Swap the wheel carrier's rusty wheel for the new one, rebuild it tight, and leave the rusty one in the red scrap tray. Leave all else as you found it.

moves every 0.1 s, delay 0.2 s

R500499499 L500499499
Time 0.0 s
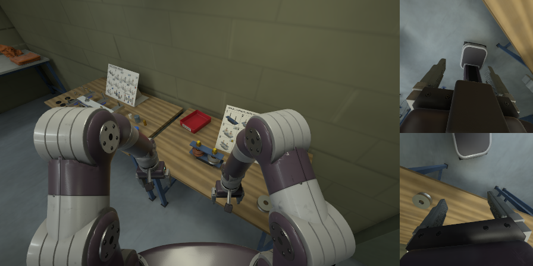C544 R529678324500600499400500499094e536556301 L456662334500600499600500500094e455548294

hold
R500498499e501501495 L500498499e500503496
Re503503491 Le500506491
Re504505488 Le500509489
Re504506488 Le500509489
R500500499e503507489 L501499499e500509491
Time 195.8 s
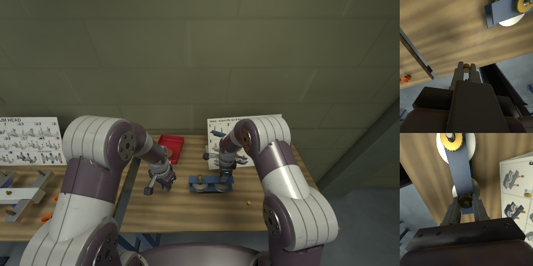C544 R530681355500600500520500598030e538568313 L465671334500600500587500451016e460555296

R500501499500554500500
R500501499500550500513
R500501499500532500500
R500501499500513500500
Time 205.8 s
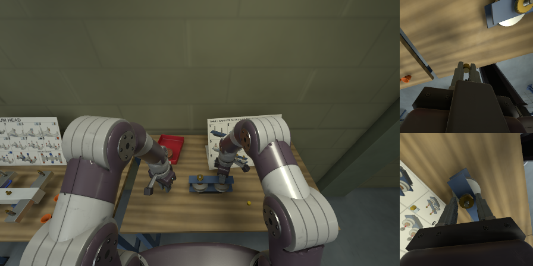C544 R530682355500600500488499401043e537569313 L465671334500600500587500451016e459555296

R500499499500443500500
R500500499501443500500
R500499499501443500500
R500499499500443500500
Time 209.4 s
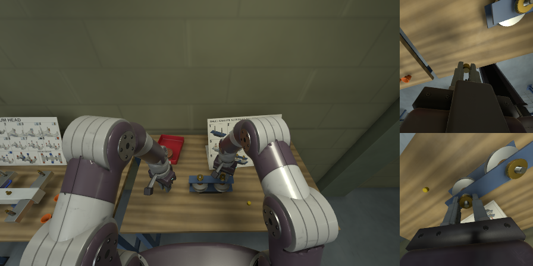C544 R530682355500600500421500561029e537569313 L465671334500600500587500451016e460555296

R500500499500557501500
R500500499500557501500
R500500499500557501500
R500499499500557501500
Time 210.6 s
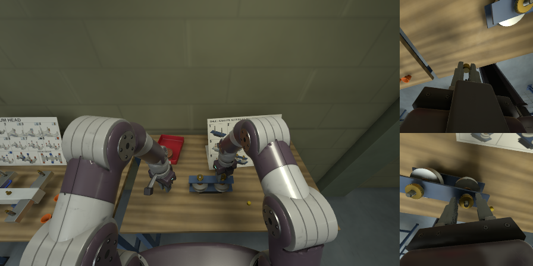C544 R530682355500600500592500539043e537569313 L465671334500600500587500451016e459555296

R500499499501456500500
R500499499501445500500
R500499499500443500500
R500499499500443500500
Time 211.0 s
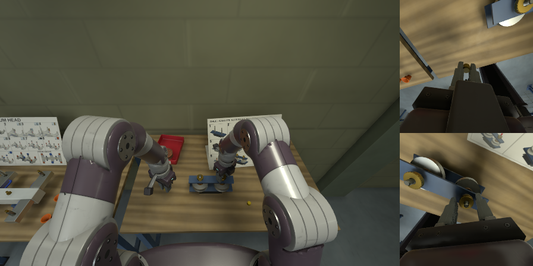C544 R530682355500600500568500574043e537569313 L465671334500600500587500451016e460555296

R500499499500443500500
R500499499500443500500
R500499499500443500500
R500499499501443500500
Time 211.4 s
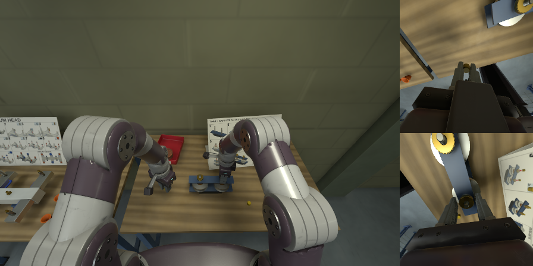C544 R530682355500600500491500600043e537569313 L465671334500600500587500451016e460555296

R500499499501443500500
R501500499500443499500
R501500499500443499500
R500499499500443500500
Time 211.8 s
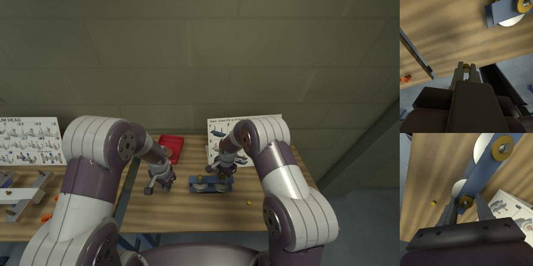C544 R530682355500600500420500560043e537569313 L465671334500600500587500451016e460555296

R500499499500443500500
R500499499500443500500
R500499499500443499500
R500499499501443499500
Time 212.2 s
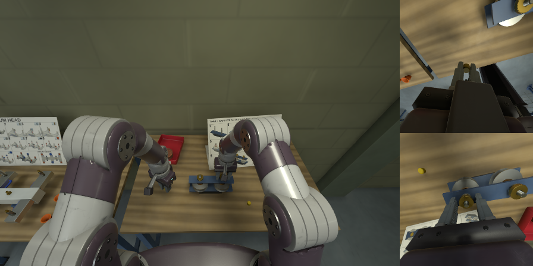C544 R530682355500600500402500481043e537569313 L465671334500600500587500451016e460555296

R500499499501443500500
R500499498500443500500
R500499499500443500500
R500500499500443500500
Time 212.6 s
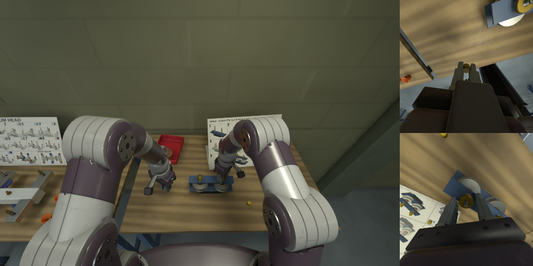C544 R530682355500600500448500414043e537569313 L465671334500600500587500451016e460555296

R500500499501443499500
R500499499501443499500
R500499499500443500500
R500499499500443500500
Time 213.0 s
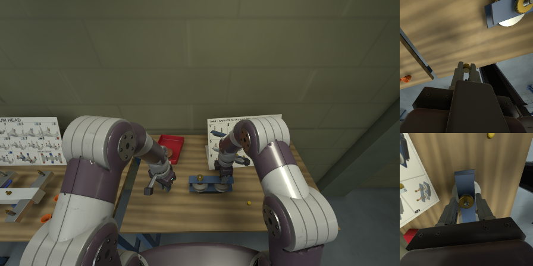C544 R530682355500600500529500404043e537569313 L465671334500600500587500451016e460555296

R501499499501443500500
R500499499501443500500
R500499499500447500500
R500499499500466500500
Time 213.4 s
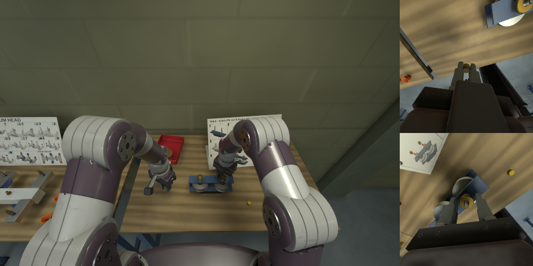C544 R530682355500600500590500457043e537569313 L465671334500600500587500451016e460555296

R500499499500487500500
hold
hold
R501499499500500500460
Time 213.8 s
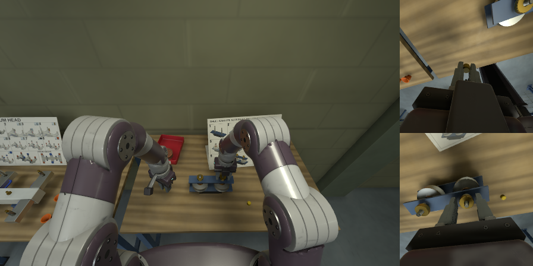C544 R530682355500600500600500497043e537569313 L465671334500600500587500451016e460555296

R501499499500500500460
R500499499501501500470
hold
R500499499500504500500
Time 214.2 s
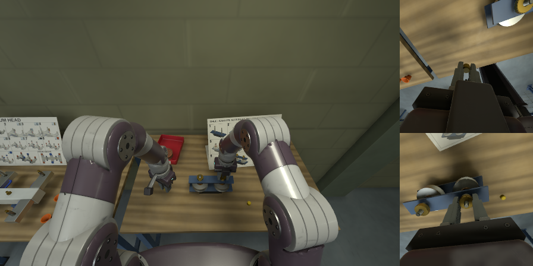C544 R530682355500600500600500496030e538569313 L465671334500600500587500451016e460555296

R500499499500523500500
R500500499500544500500
R500500499499554500500
R500500499499557500500
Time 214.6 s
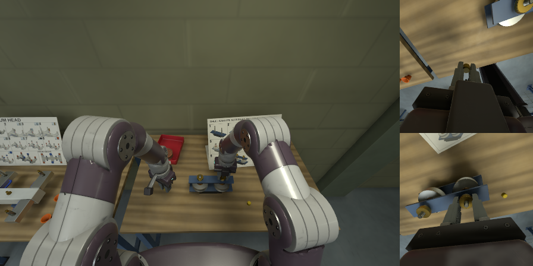C544 R530682355500600500596500474029e537569313 L465671334500600500587500451016e460555296

R500500499500558501500
R500500499500557501500
R500500499500557501500
R500500499500557501500
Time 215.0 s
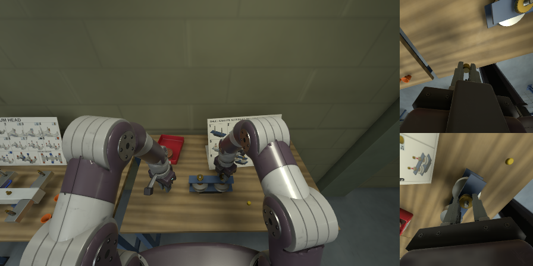C544 R530682355500600500546500411029e537569313 L465671334500600500587500451016e460555296

R500500499500557501500
R500500499500557501500
R500500499500557501500
R500500499500557501500
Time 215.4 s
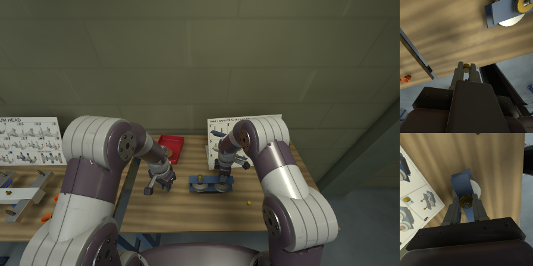C544 R530682355501600500465500406029e537569313 L465671334500600500587500451016e460555296

R500499499500557501500
R500499499501557501500
R500499499501557501500
R500499499501557501500
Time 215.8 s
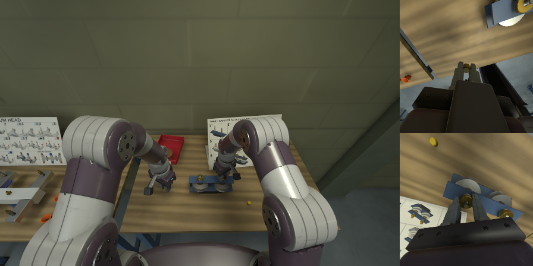C544 R530682355501600499407501463029e537569313 L465671334500600500587500451016e460555296

R500499499500557501500
R500499499500558501500
R500499499501557501500
R500499499501557501500
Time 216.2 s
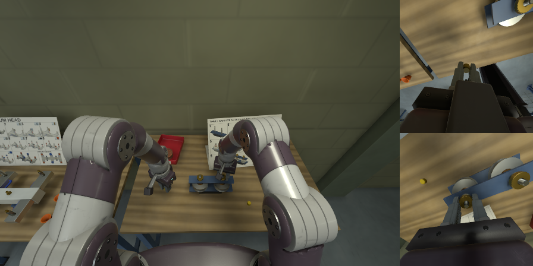C544 R530682355501600499410501544029e537569313 L465671334500600500587500451016e460555296

R500499499501557501500
R500499499501557501500
R500499499501557501500
R500499499501557501500
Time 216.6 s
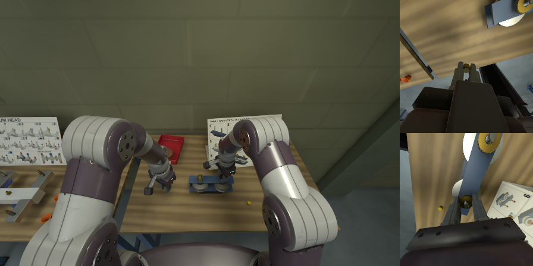C544 R530682354501600499472501596029e537569313 L465671334500600500587500451016e460555296

R500499499501557501500
R500499499501557501500
R500499499501558500500
R500499499500554500514
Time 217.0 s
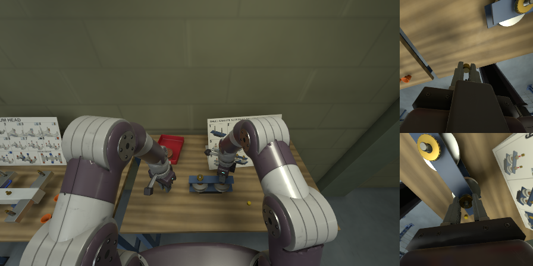C544 R530682354500600499552500585029e537569313 L465671334500600500587500451016e460555296

R500499499500534500500
hold
hold
R500500499501496500500
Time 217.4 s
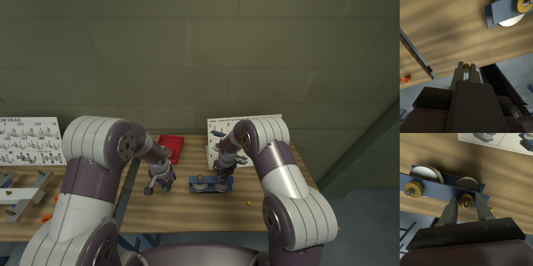C544 R530682355500600499592500539043e537569314 L465671334500600500587500451016e460555296

R500500499501478500500
R500499499500459500500
R500499499500449500500
R500499499500447500500
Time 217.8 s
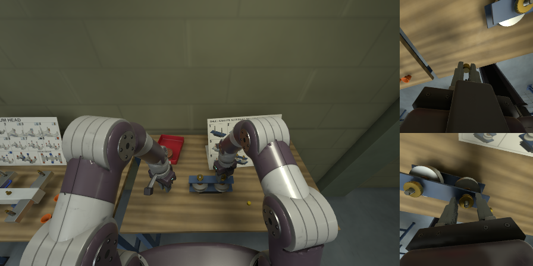C544 R530682354500600500582500557043e537569313 L465671334500600500587500451016e460555296

R500499499500447500500
R500499499500447500500
R500499499501446500500
R500499499501447500500
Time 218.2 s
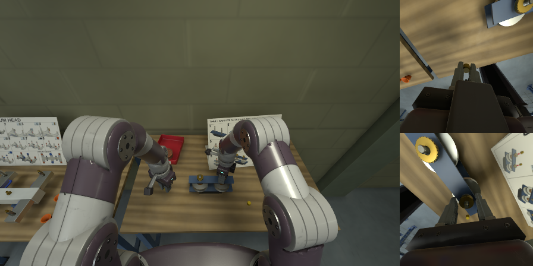C544 R530682355500600500519500598043e537569313 L465671334500600500587500451016e460555296

R501499499500447500500
R501499499500447499500
R500500499500446499500
R500500499500447500500
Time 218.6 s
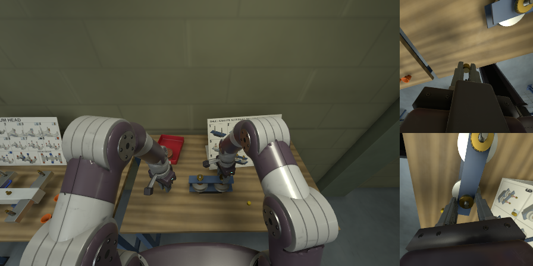C544 R530682355500600500444500583043e537569313 L465671334500600500587500451016e460555296

R500499499500447500500
R500499499500447500500
R500499499500447500500
R500499499500447500500
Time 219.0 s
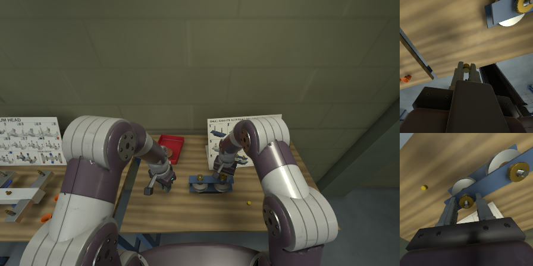C544 R530682355500600500402500520043e537569313 L465671334500600500587500451016e460555296

R500499499501447499500
R500499499501446499500
R500499499500447500500
R500499499500447500500
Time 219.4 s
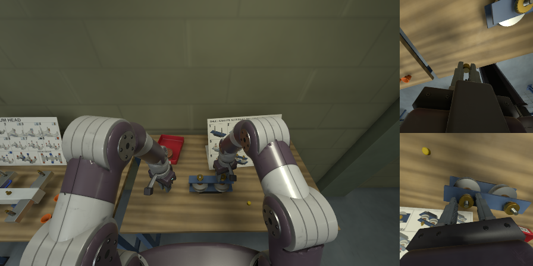C544 R530682355500600500416500445043e537569313 L465671334500600500587500451016e460555296

R500499499500447500500
R500499499500447499500
R501499499501447499500
R500500499501447500500
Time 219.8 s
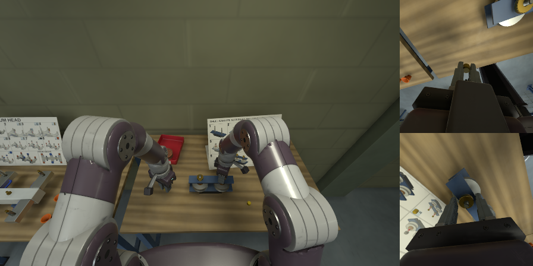C544 R530682355500600500479499402043e537569313 L465671334500600500587500451016e460555296

R500500499500447500500
R500499499500451500500
R500499499500468500500
hold
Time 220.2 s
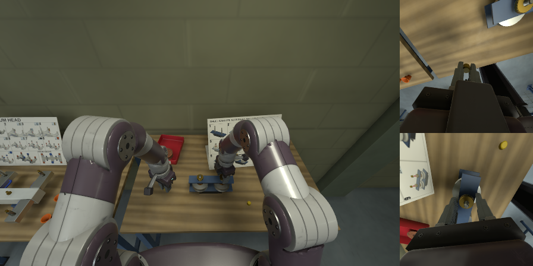C544 R530682355500600500553500415043e537569314 L465671334500600500587500451016e460555296

hold
hold
R500499499500500500460
R501499499500500500460
R501499499501500500460
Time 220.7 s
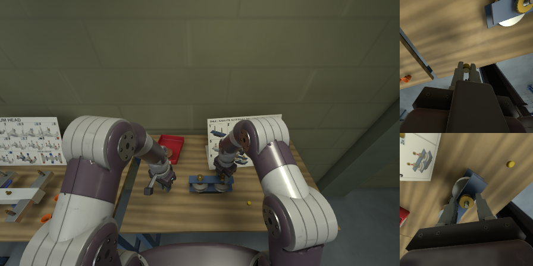C544 R530682355500600500568500427043e537569314 L465671334500600500587500451016e460555296

hold
R500499498500500500500
R499499499500500500462
hold
